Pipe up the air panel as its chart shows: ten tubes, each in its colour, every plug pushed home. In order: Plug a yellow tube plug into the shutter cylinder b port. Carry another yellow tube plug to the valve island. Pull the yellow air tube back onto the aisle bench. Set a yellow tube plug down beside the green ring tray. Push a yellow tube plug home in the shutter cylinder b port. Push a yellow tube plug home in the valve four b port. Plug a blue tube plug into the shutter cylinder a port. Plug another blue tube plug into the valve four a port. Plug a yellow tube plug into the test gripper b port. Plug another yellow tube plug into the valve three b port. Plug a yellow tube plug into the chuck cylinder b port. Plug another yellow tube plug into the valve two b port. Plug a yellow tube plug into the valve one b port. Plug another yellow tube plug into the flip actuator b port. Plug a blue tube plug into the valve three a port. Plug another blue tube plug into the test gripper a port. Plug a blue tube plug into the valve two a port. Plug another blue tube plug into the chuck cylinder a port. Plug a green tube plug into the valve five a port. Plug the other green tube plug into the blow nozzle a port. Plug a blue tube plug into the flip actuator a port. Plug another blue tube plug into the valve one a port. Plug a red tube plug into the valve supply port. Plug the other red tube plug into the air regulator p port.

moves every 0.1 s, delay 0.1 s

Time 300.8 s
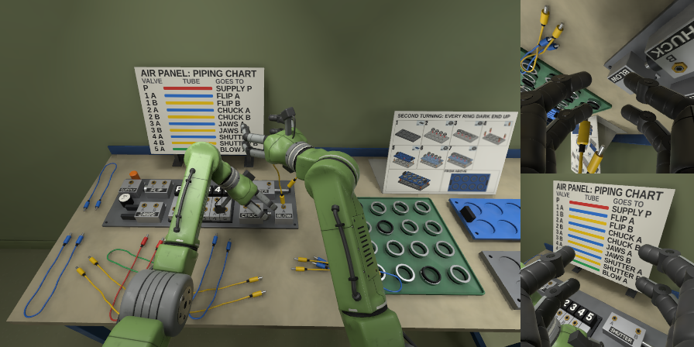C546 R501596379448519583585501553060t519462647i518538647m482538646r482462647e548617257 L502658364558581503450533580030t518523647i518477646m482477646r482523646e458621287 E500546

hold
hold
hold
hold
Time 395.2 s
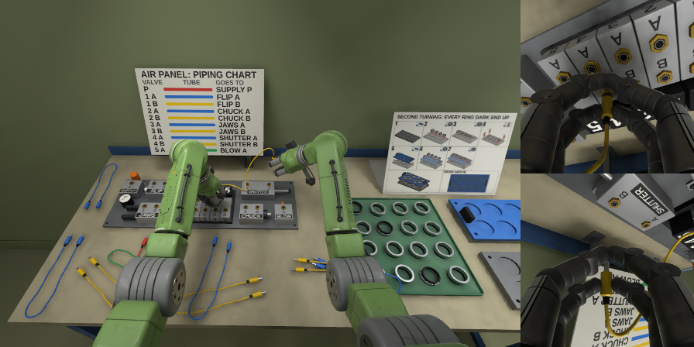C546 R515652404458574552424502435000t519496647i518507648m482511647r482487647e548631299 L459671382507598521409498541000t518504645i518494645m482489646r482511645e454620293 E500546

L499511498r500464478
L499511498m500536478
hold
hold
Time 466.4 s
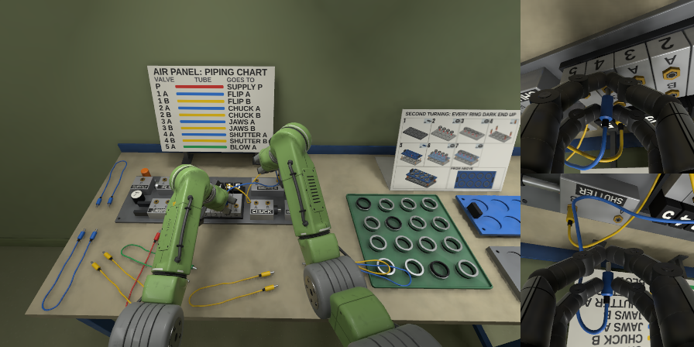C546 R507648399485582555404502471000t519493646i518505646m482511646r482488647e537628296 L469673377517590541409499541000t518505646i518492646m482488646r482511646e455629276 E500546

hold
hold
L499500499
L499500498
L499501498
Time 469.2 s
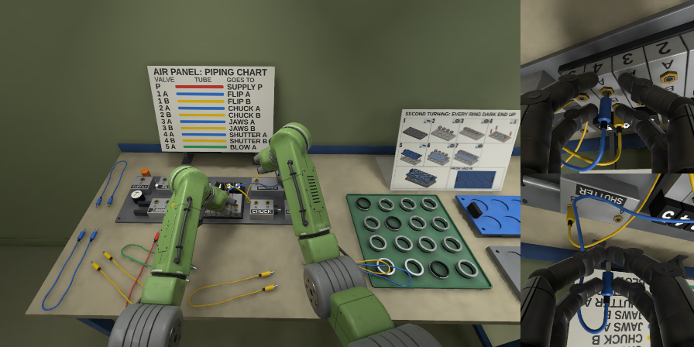C546 R507648399485582555404502471000t519493646i518505646m482511646r482488647e537628296 L468673376517590541409499540018t518517646i518484647m482483647r482517647e454629276 E500546

L501495500490500505500
L501494500490500505500t500498500
L501493498490500505500
L501494497490500504500t500497499
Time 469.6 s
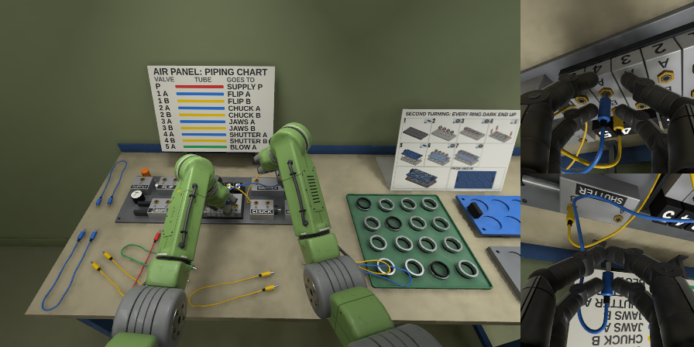C546 R507648399485582555404502471000t519493646i518505646m482511646r482488647e537628296 L468672376510596527409498541019t518519647i518484647m482483647r482517647e456623284 E500546

L501495498
L500498499498500501500
hold
hold
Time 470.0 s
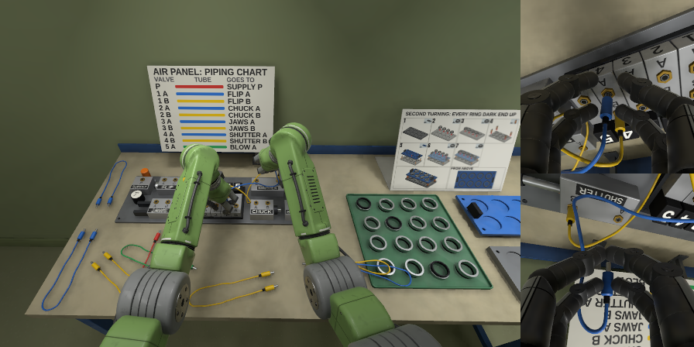C546 R507648399485582555404502471000t519493646i518505646m482511646r482488647e537628296 L468670375507598520409498541017t518517647i518484647m482483647r482517647e457620287 E500546

hold
hold
L502499500
L503500501t500497500i500503500m500503500r500497500
Lt500495500i500505500m500506500r500494500
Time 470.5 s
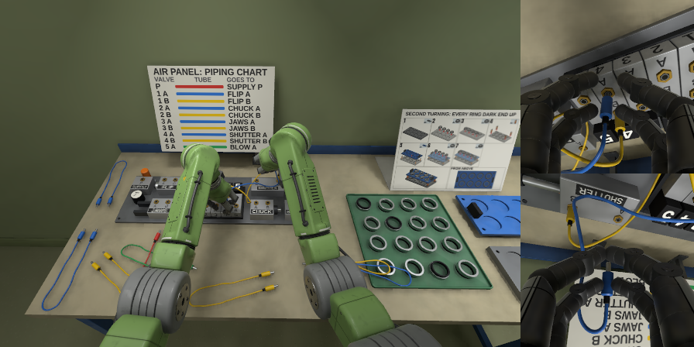C546 R507648399485582555404502471000t519493646i518505646m482511646r482488647e537628296 L468670376507598521409498541017t518516647i518484647m482483647r482517647e457620288 E500546

Lt500495500i500505500
Lt500495500i500506500m500506500r500494500
Lt500495500i500506500m500501499r500500499
Lt500495500i500506500m500501499r500500499
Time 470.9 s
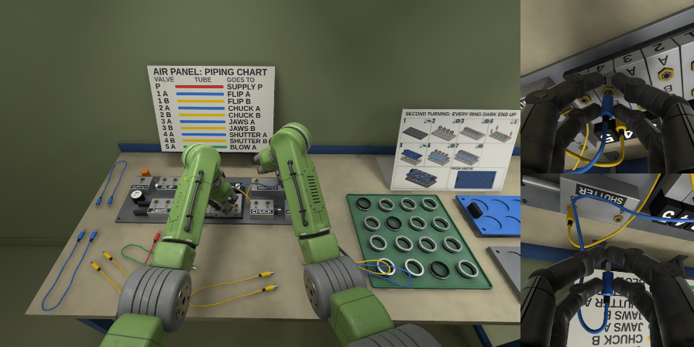C546 R507648399485582555404502471000t519493646i518505646m482511646r482488647e537628296 L468670376507598521409498541004t518510647i518490647m482487648r482513648e457620288 E500546

Lt500495500i500505500
L499501499t500498498i500505497m500508497r500491497
L499502498t500490494i500516490m500520491r500479491
L499503498t500482489i500528482m500531483r500468483
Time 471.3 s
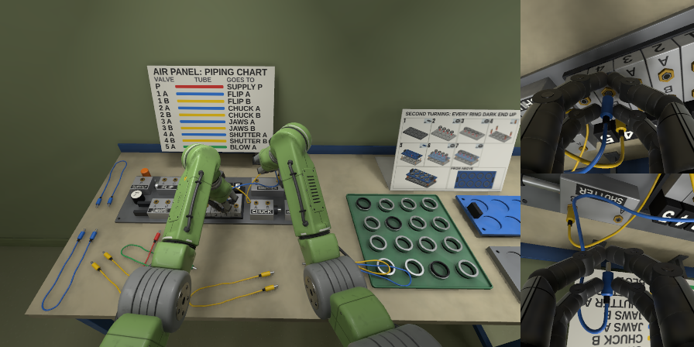C546 R507648399485582555404502471000t519493646i518505646m482511646r482488647e537628296 L468671376507598521409498541000t518507646i518494646m482488647r482512647e457620288 E500546

L499505498t500477485i500533476m500538476r500462476
L499506498t500477486i500532477
L499506498499500500500
L499508498
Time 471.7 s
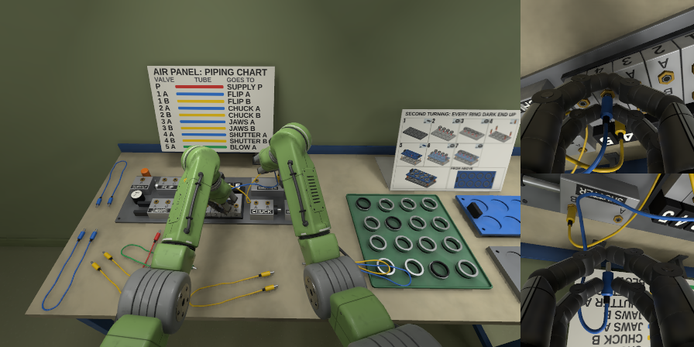C546 R507648399485582555404502471000t519493646i518505646m482511646r482488647e537628296 L468672376507597521409498541000t518505645i518496645m482490646r482510646e457621288 E500546

L499509498
L499510498
L499511497
L499512497r500464477
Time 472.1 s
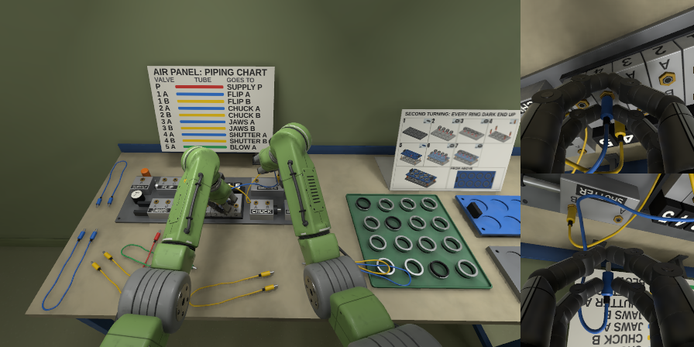C546 R507648399485582555404502471000t519493646i518505646m482511646r482488647e537628297 L468673376508597521409498541000t518505645i518496645m482490646r482510646e457621288 E500546

L499511497m500536477
hold
hold
L499507496
L500505496
